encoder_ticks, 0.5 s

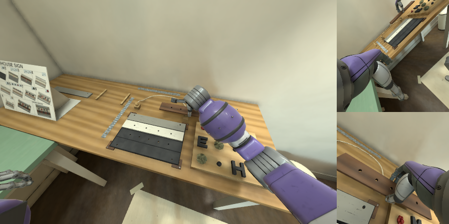R joints 63 21 -42 100 5 -90 56, 586 -119 68, 10 -3 -99, 95 -29 10, 46, tips 14 11 124, 24 72 125, 6 72 125, -10 43 56. L joints -32 33 72 122 96 -83 -52, 191 458 108, 0 0 -100, -86 50 0, 96, tips 15 12 123, 21 -106 124, 4 -106 125, -13 -107 122. Torso joints 441. Base. Head 0 47. Camera 162 0 501, 68 0 -73, 0 -100 0
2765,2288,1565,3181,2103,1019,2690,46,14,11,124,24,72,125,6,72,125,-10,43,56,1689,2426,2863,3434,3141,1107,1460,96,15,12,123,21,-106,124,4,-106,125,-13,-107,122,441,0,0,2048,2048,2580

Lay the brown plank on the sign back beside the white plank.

2739,2155,1445,3238,1969,894,2779,31,18,49,115,22,55,121,5,55,119,-10,43,56,1689,2426,2863,3434,3141,1107,1460,96,15,12,123,21,-106,124,4,-106,125,-13,-107,122,441,0,0,2048,2048,2581
